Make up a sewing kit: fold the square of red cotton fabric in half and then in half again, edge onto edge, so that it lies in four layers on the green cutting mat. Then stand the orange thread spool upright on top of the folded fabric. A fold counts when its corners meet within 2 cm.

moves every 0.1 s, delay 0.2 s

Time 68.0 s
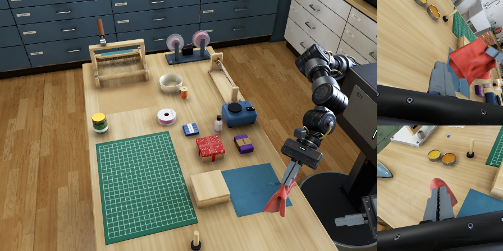C543 R570711402450556434421500561002e610672509 L605724379410543507478441578000e720712348

hold
hold
hold
hold
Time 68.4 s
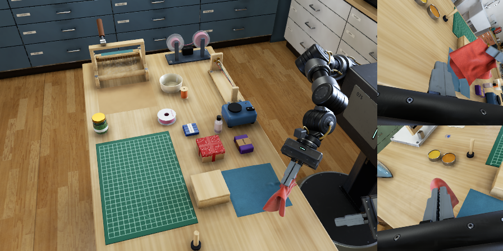C543 R570711402450556434421500561002e610672509 L605724379410543507478441578000e720712348

hold
hold
hold
hold
hold
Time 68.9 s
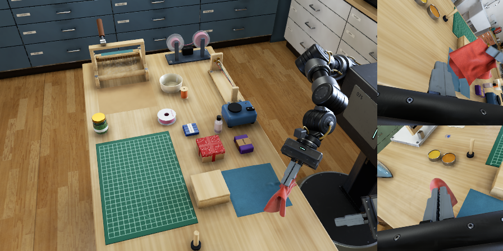C543 R570711402450556434421500561002e610672509 L605724379410543507478441578000e720712348

hold
R502499503494500505500
R504498506488500510500
R507498510479500516500
R510498513473500521500
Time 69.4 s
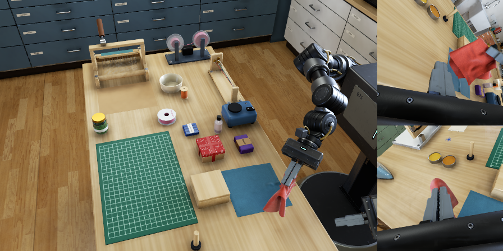C543 R571711403446547430421499561002e607672513 L605724378410543507478441578000e720712348

R513498515470499523500
R513498514471499522500e494506504
R510500513476500518500e509497489
R507500510482500514500
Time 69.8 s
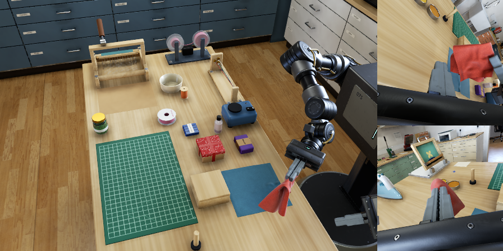C543 R575710408439500421421500561002e599676520 L605724379410543507478441578000e720712348

R503499506489500509500
R501499503
hold
hold
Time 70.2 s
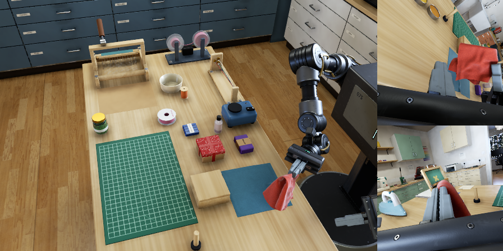C543 R577710411441477423420500561002e605673514 L605724378410543507478441578000e720712348

hold
hold
hold
hold
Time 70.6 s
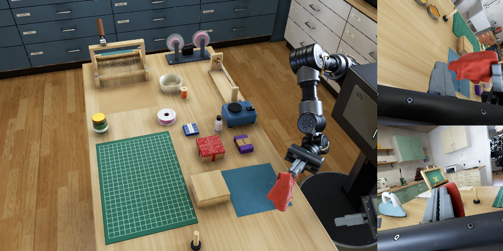C543 R577710411441477423421500561002e605673514 L605724379410543507478441578000e720712348

hold
hold
hold
hold
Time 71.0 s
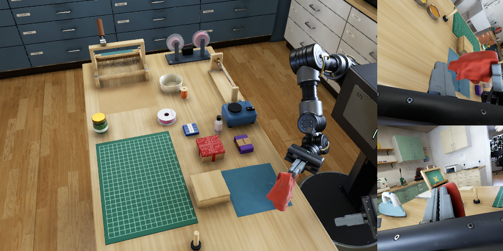C543 R577710411441478423421500561002e605673514 L605724379410543507478441578000e720712348

hold
hold
hold
hold
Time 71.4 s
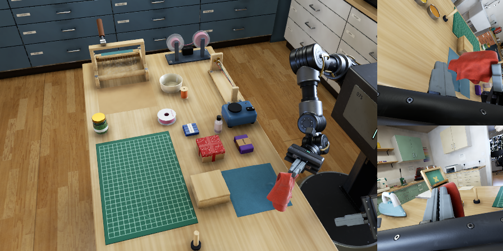C543 R577710411441478423421500561002e605673514 L605724379410543507478441578000e720712348

hold
hold
hold
hold
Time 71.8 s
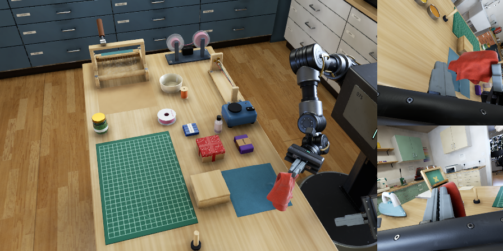C543 R577710411441478423421500561002e605673514 L605724379410543507478441578000e720712348

hold
hold
hold
hold
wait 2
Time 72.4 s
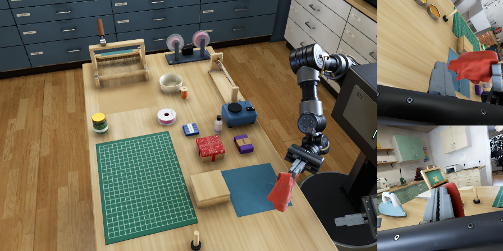C543 R577710411441478423421500561002e605673514 L605724379410543507478441578000e720712348

hold
hold
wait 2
R498497507505496497500e493493517 L495494502503504501540
R496494514510491493500e485485538 L488488504507509501540
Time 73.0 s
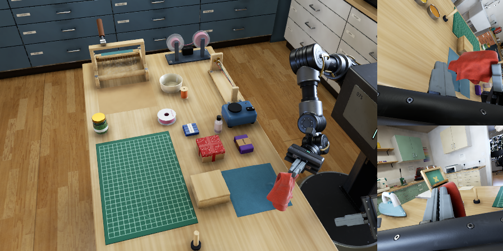C543 R577710411441478423421500561002e605673514 L605724379410543507478441578000e720712348

R493490524517485489500e478479562 L479480509512516502540
R492487531522480487500e484472572 L473475513517521503540
R492487533525477488500e494470569 L470474515521525502527
R494489531524478490500e503475554 L471477518523528500500
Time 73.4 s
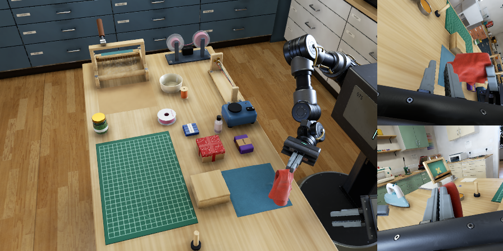C543 R575707418451498413413499549002e598665536 L598719381412539527492431572031e717709347

R494492527521481493500e504483538 L473483523523529498500
R494494524518483495500e504490526 L474488531522529495500
R494495522516484497500e500496518 L472491542522531490500
R495496521515485498500e496502514 L471493551521533487500
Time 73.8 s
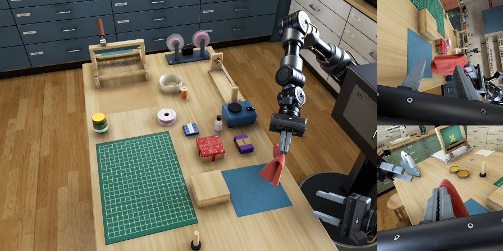C543 R572703430480531407402500521002e599657553 L587710389431524568514412545050e698701348

R495497519513487499500e496503509 L472495554518533485500
R496499516511489499500 L475497550515530485500
R498498511508491500500 L482497540511524487500
R499498507506494500500 L489498528507516491500
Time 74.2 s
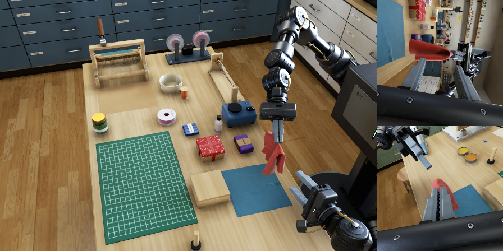C543 R570702438499550413400500501002e598658557 L575707409473511596509401513050e663706356

R500499504 L495498515504508496500
hold
hold
L500499500500500500500
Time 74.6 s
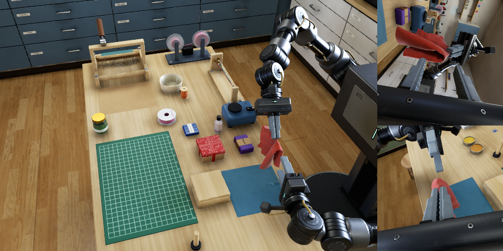C543 R569702441505556417400500494002e598658557 L570707419494503600500400503050e651712363

hold
hold
hold
hold
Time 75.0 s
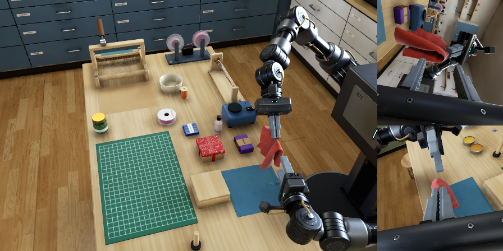C543 R569702441505556417400500494002e598658557 L570707419494503600500400503050e651712363

L500499500
hold
hold
hold
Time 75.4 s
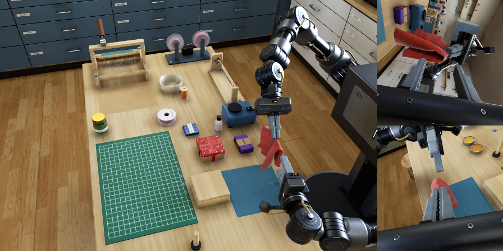C543 R569701441505556417400500494002e598658557 L570706419494503600500400503050e651711363

hold
L502497507
L504494515
L505492523
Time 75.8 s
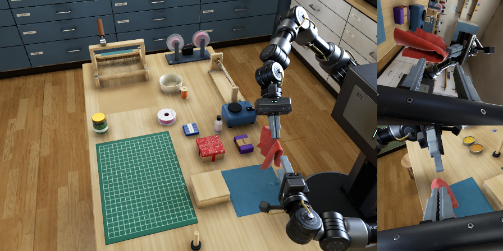C543 R569702441505556417400500494002e598658557 L570706420494503600500400503050e651711363

L504492527
L501495525
L499498521
L498500519
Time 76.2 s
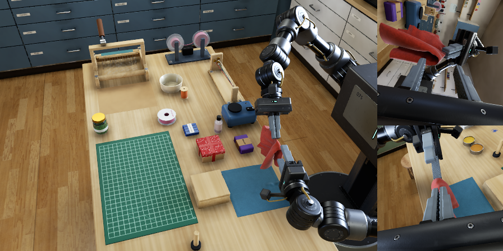C543 R569701441505556417400500494002e598658557 L572703430494503600500400503050e652709363

L497500517
L496500515
L495499512
L497499507
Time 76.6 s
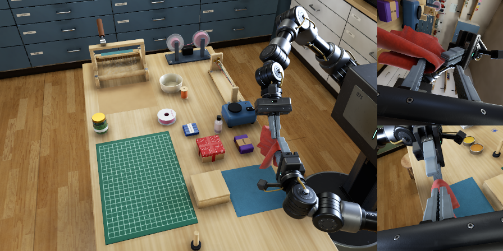C543 R569701441505556417400500494002e598658557 L570703437494503600500400503050e649708365

hold
hold
hold
hold
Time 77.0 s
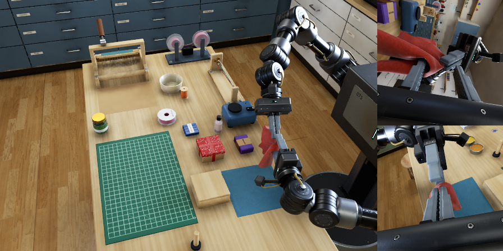C543 R569701441505556417400500494002e598658557 L570703438494503600500400503050e648708365

hold
hold
hold
hold
L500500501
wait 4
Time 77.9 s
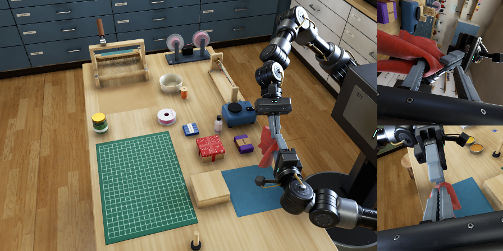C543 R569702441505556417400500494002e598658557 L569703439494503600500400503050e648708365

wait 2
L500500500500500500497
hold
L500500500500500500496
L500499500500500500497
hold
L500500500500500500497
hold
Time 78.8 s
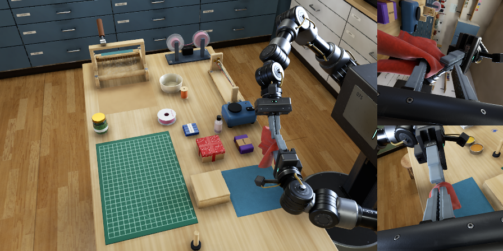C543 R569702441505556417400500494002e598658557 L569703439494503600500400503044e648708365

L500500500500500500497
hold
L501499501500500500497
hold
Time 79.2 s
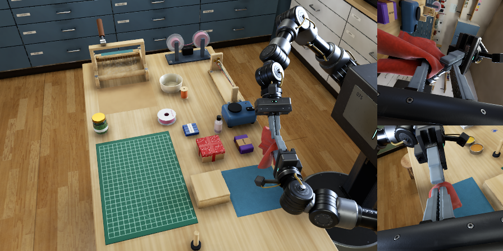C543 R569702441505556417400500494002e598658557 L569703438494503600500400503038e648708365

L500500500500500500497
hold
L500500500500500500497
hold
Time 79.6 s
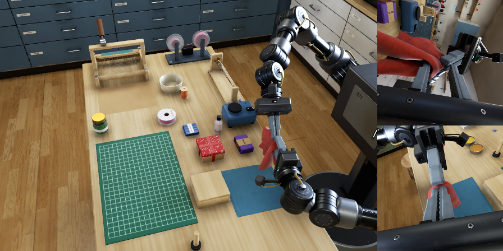C543 R569701441505556417400500494002e598658557 L569703439494503600500400503032e648708365

L500500500500500500497
L500500500
L500500500500500500497
hold
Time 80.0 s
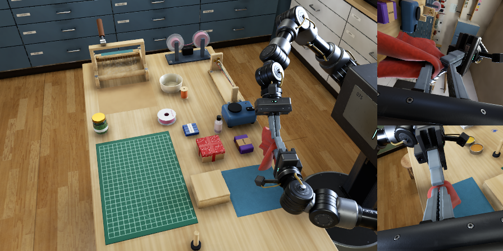C543 R569701441505556417400500494002e598658557 L569703439494503600500400503026e648708365

L500499500500500500497
hold
L500500501500500500497
hold
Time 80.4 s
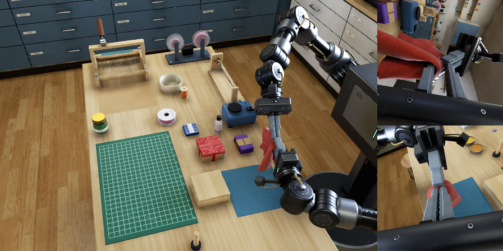C543 R569701441505556417400500494002e598658557 L569703438494503600500400503020e648708365

L501500500500500500497
hold
hold
hold
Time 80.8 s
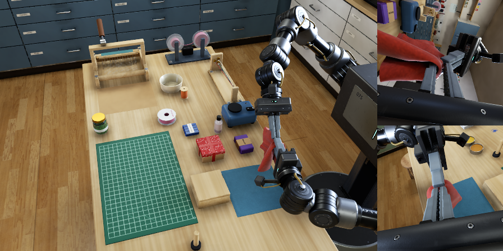C543 R569701441505556417400500494002e598658557 L569703439494503600500400503014e648708365

hold
hold
L500500500500500500497
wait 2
L500500501500500500497
L500500501500500500497
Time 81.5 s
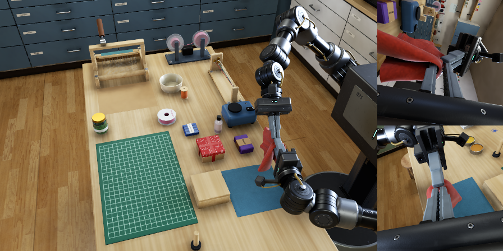C543 R569702441505556417400500494002e598658557 L569703438494503600500400503011e648708365

hold
L500499500500500500497
hold
hold
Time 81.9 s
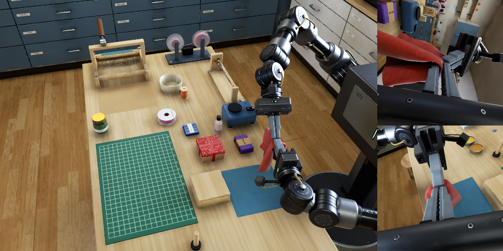C543 R569702441505556417400500494002e598658557 L569703439494503600500400503002e648708365

hold
hold
hold
hold
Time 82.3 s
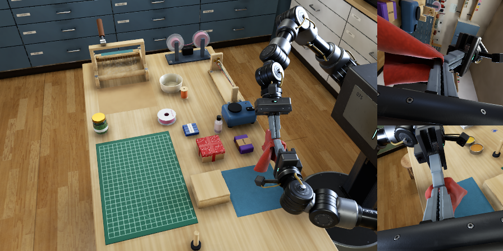C543 R569701441505556417400500494002e598658557 L569703439494503600500400503002e648708365

hold
hold
hold
hold
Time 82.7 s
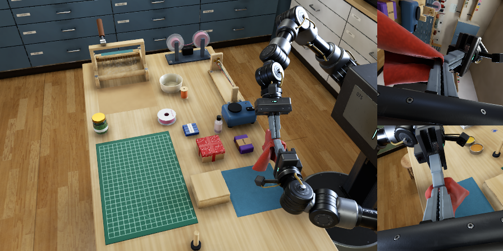C543 R569701441505556417400500494002e598658557 L569703439494503600500400503002e648708365

hold
hold
hold
hold
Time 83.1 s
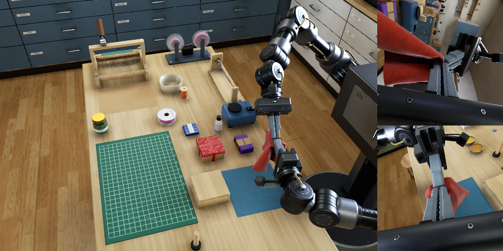C543 R569701441505556417400500494002e598658557 L569703439494503600500400503002e648708365

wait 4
R500500500500500500540
R500500500500500500540
R500499500500500500540
R501499500500500500538
hold
R500500500
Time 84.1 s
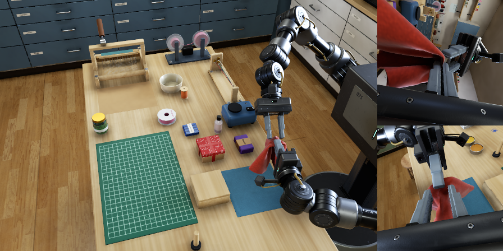C543 R569701441505556417400500494043e598658557 L569703439494503600500400503002e648708365

hold
hold
hold
hold
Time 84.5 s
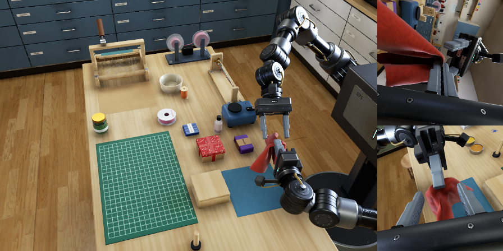C543 R569701441505556417400500494060e598658556 L569703439494503600500400503002e648708365

L500500500499500500500
R500501503492499500500 L500500500493500500500
R500502507481499499500 L500500501485500499500
R500504513468499498500 L500500503475500499500
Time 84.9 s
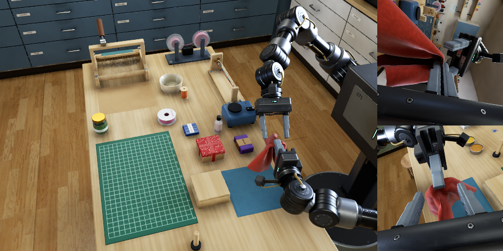C543 R569701441505553415400500494060e597659558 L570703438494507600500400507002e648706366

R501504517459500498500e461565543 L500500504467500498500
R500504517461500497500e466570532 L500499500468500498500
R500503514468500498500e474565517 L500498498474500499500
R500502507480500499500e485543507 L500500497484500499500
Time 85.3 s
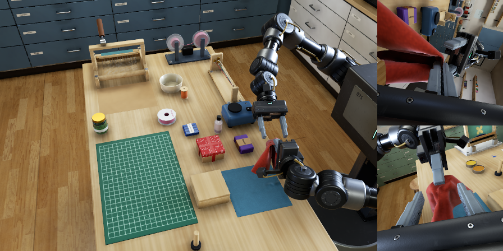C543 R569703446506512401400500493060e583682574 L569703439495540591497409540002e649680375

L500500498493500500500
hold
hold
hold
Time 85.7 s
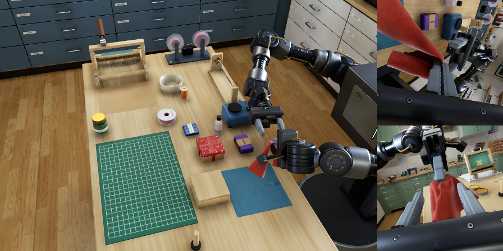C543 R569704449506488401400500494060e579692576 L569703438495557582496418557002e649672381

hold
hold
L501500501
hold
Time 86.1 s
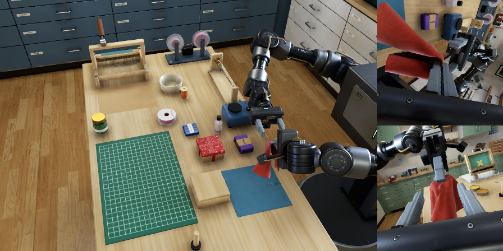C543 R569704449507488401400500493060e579692575 L569703439495557582497418557002e649672381

hold
hold
hold
hold
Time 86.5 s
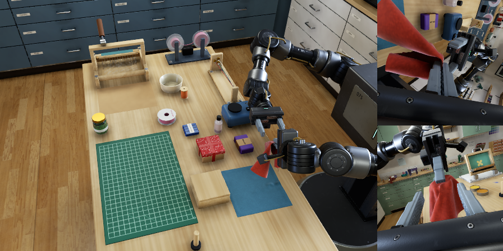C543 R569704449507488401400500493060e579692575 L569703439495557582497418557002e649672381

L500500500
hold
hold
hold
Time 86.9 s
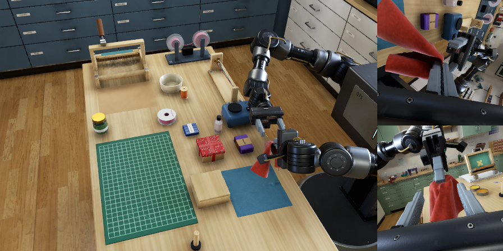C543 R569704449506488401400500493060e579692575 L569703439495557582497418557002e649672381

hold
hold
hold
hold
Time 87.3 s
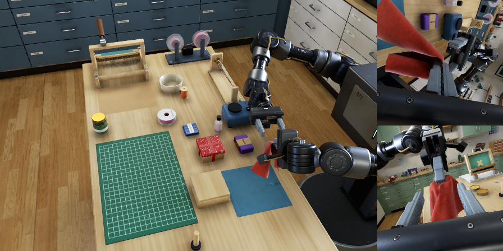C543 R569704449507488401400500493060e579692575 L569703439495557582497418557002e649672381

hold
hold
hold
hold
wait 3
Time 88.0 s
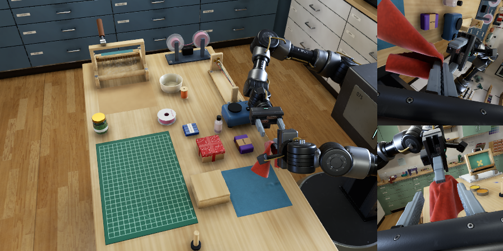C543 R569704449507488401400500493060e579692575 L569703439495557582497418557002e649672381

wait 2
R500500503502500500500 L500500500502503505500
R500501505504500500500 L500499500504508512500
R500502508508500500500 L500500500506513522500
R500503510511500501500 L500500501509517530500
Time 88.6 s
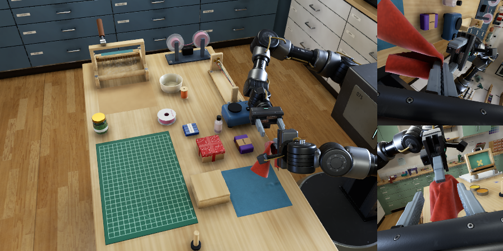C543 R569704450506490401400500494060e580691577 L569703439495556583503417556002e649673380

R500503513513500501500 L501499501511519537500
R499504514515500501500 L501499500512519541500
R499504514515500501500 L501500500511517540500
R500503513513500501500 L502500499510514537500
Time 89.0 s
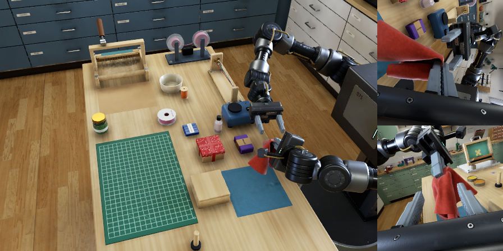C543 R569706454506506400400500494060e584682581 L569703439494543590552424539002e649681374

R500503510510500500500 L502500499508510529500
R500501507507500500500 L501500499506506520500
L501500500503503510500
R500500501
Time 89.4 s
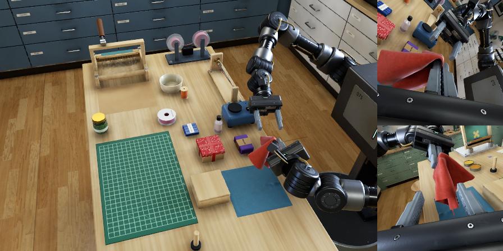C543 R569707459506522403400500494060e588674584 L570703439494528596587455519002e649689370

L500500501501500500500
hold
R500500500
hold
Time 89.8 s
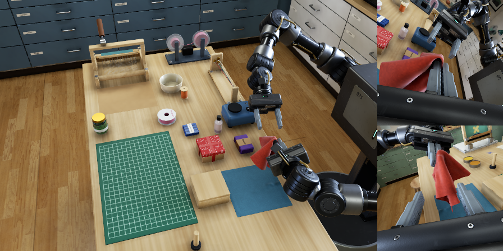C543 R568707459506524403400500494060e588674584 L570703439494526596590459517002e649690370

hold
hold
hold
hold
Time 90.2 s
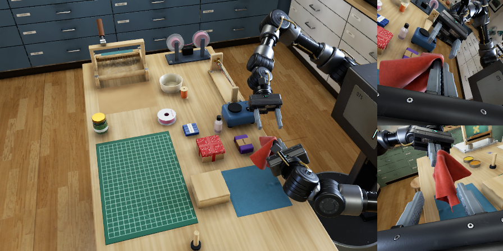C543 R568707459506524403400500494060e588674584 L570703439494526596590459517002e649690370

hold
hold
hold
hold
